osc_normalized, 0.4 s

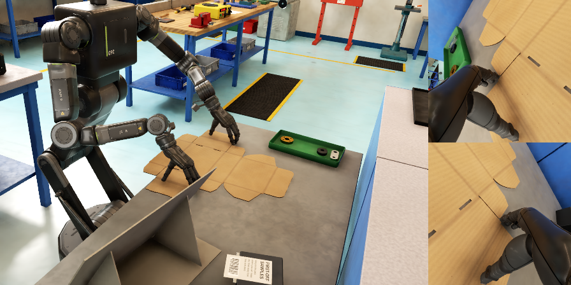R 465 -202 17, -3 -18 -98, 99 16 -6, 96, tips 15 -12 123, 21 106 124, 4 107 126, -13 107 122, -28 104 102. L 456 205 17, -3 18 -98, -99 13 6, 96, tips 15 12 123, 21 -106 124, 4 -108 126, -13 -107 122, -28 -104 102. Base. Camera 983 -1222 776, -33 83 -46, 91 40 8

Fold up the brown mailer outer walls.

[-0.199, 0.007, 0.002, 0.001, -0.002, 0.006, -1.00, 0.000, 0.000, 0.000, 0.000, 0.000, 0.000, 0.002, -0.007, 0.002, 0.000, 0.000, 0.000, 0.000, 0.000, 0.000, -0.212, 0.012, 0.004, -0.002, -0.004, 0.014, -1.00, 0.000, 0.000, 0.000, 0.000, 0.000, 0.000, 0.000, 0.000, 0.000, 0.000, 0.000, 0.000, 0.000, 0.000, 0.000, 0.000, 0.000, 0.000]
